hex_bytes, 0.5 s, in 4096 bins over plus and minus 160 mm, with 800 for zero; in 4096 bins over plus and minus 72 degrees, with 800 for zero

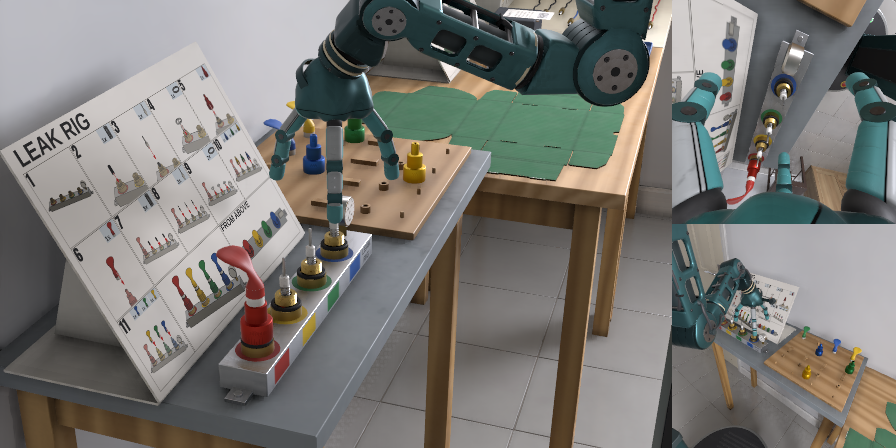R -4 487 1137, 0 100 0, 87 0 -50, 148, tips 0 -84 152, 72 42 152, -72 42 152. Base. Camera 605, 0 43 90, 100 0 0

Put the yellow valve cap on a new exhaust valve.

A1082A7DD7FF8008B93488008DE80972378380A8D7786806800800800
